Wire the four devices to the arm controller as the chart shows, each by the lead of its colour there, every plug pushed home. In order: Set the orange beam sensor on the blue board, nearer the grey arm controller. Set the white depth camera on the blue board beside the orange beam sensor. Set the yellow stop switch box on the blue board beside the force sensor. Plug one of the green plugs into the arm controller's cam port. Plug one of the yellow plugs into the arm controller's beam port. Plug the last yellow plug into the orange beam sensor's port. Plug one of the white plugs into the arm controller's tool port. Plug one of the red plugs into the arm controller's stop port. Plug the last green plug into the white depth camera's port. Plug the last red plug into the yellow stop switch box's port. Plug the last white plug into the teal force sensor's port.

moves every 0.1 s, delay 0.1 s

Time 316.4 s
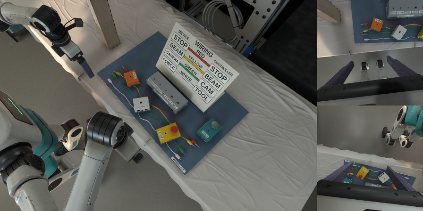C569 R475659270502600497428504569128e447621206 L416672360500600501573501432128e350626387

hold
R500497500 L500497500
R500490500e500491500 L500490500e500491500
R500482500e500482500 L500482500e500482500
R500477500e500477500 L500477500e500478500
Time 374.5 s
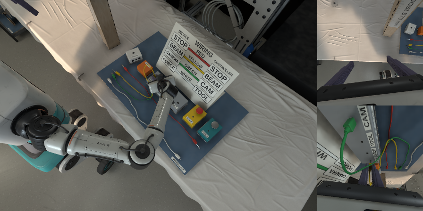C569 R498719375479571567405501469013e488654262 L345657434516595525582501443128e269627409

R500515501
R500516501
R499515501
hold
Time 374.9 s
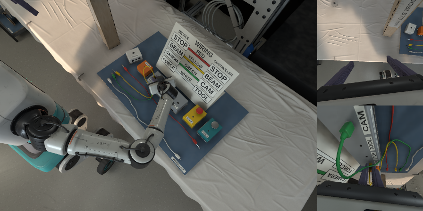C569 R498723375479571567405501469013e488656263 L345657434516595525582501443128e269627409

L502501501500500500500
R500507501
R500503501
R500502501
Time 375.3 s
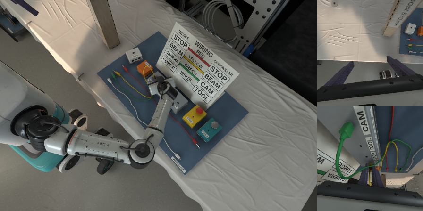C569 R498723375479571568405501469013e488656263 L345657434517595525582501443128e269627409

hold
hold
R500502501500500500514
R501502501500500500513
hold
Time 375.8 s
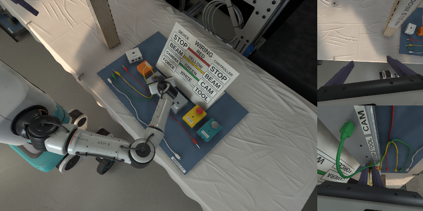C569 R498723375479571567405501469013e488655263 L345657434517595525582501443128e269627409

hold
hold
hold
R501497497
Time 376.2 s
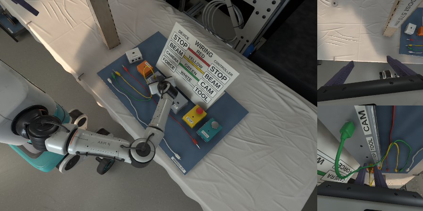C569 R498723376479571567405501469026e488656264 L345657434516595525582501443128e269627409

R503491492
R505485487
R506482483
R506481486499496500512
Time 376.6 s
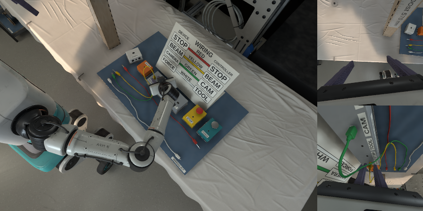C569 R500718371479571567405501469026e488654260 L345657434516595525582501443128e269627409

R503482492496489498500
R501484497494484497500e506494520
R501484498493483497500
R501484497493483496500
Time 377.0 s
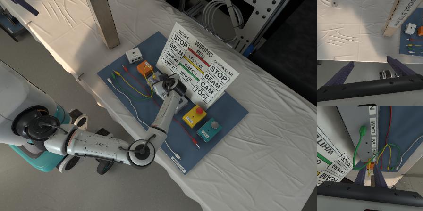C569 R501711368470576558412502453036e489651262 L345657434516595525582501443128e269628409

R500485497494483495500
R500485497494483495500
R499485497494483495500
R497486498495483494500
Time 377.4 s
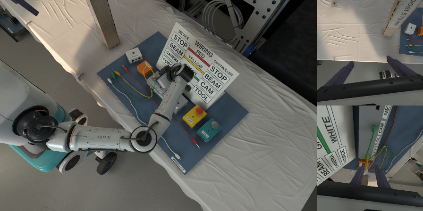C569 R501704367463583542427502431038e491648273 L345657434516595525582501443128e269628409

R496487499496483494500 L499500500
R495487500496483494500
R492487501496483494500
R490489502496484493500
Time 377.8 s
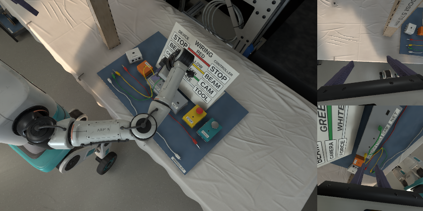C569 R499698366461589526448503415038e491645283 L345657434516595525582501443128e269628409

R489491503497484493500
R487493504498483493500
R485495505498483493500
R484497505498483493500
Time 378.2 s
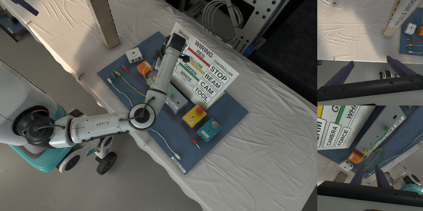C569 R494694368466593513472503404038e490641291 L345657434516595525582501443128e269628409

R485498506499483493500
R486498506499483493500
R486498506500483493500
R486499505501484493500
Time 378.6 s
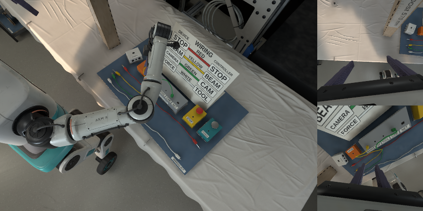C569 R487693370475597503498503400038e489639297 L345657434516595525582501443128e269628409

R486500505501484493500
R485500506501483493500
R485501507502483493500
R485503506502483493500
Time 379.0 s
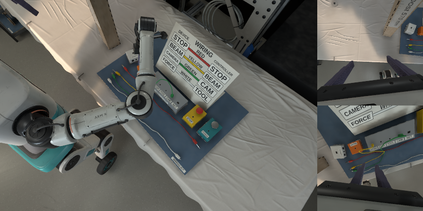C569 R480693373485599500524503403038e488637301 L345657434516595525582501443128e269628409

R485504506503483493500
R485504506503483494500
R485504506504484494500
R485505506504484494500
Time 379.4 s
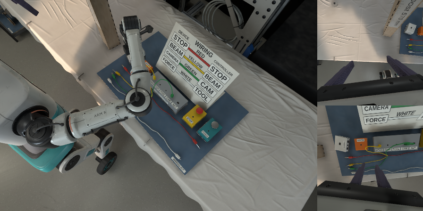C569 R474694376496600501549503413038e487637303 L345657434516595525582501443128e269628409

R486506506504483495500
R487506507505483495500
R487506507505483495500
R487506506505483495500
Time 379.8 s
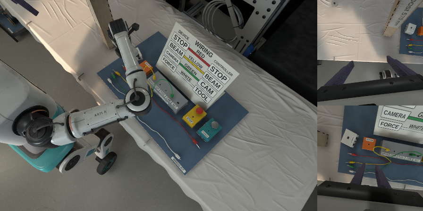C569 R468697378503600508570504428038e487638304 L345657434516595525582501443128e269628409

R487506506506483496500
R487506506506484497500
R488507505506484497500
R488508505507483497500
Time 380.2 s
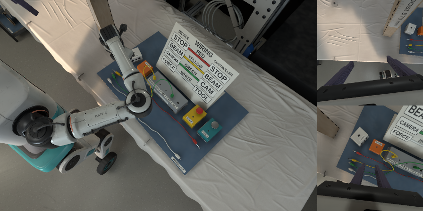C569 R462700381506598518586504449038e487639303 L345657434516595525582501443128e269628409

R488508505507483497500e503503491
R488509505507483498500e503503491
R489510505507483498500
R489510504507483499500
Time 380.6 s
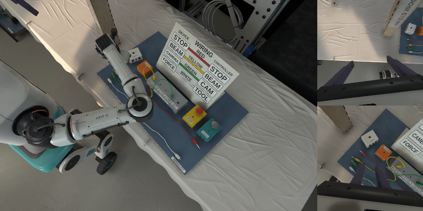C569 R457704383504595530596504474038e488641299 L345657434517595525582501443128e269628409

R490510504507483500500
R490510505508484500500
R490510505508484500500
R490511504507483501500
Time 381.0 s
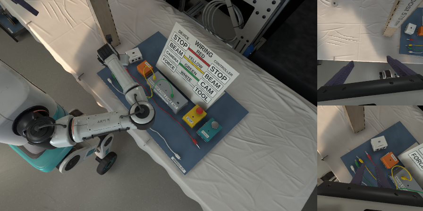C569 R452708385497591541600504499038e489645294 L345657434517595525582501443128e269628409

R492511505507483501500
R493512505507483501500
R493513504507483502500
R493514504507483503500
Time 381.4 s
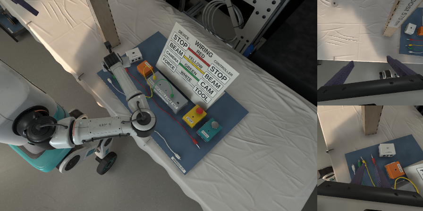C569 R449713387484586548596504526038e490649289 L345657434517595525582501443128e269628409

R494515503507483503500e500507490
R494515503507484503500
R495515503507484504500
R495516502507483504500
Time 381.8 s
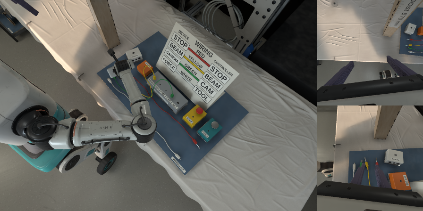C569 R446720389467580550587504550038e490653285 L345657434516595525582501443128e269628409

R496515502507483504500
R496515502506483505500
R498516501505482505500
R499513500504486504500
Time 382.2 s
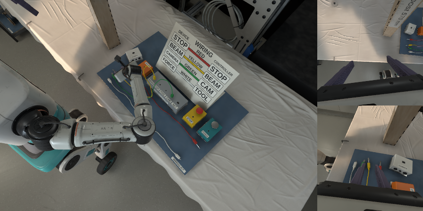C569 R445727389449573546571505571038e488660284 L345657434517595525582501443128e269628409

R500509500
R500505500
hold
hold
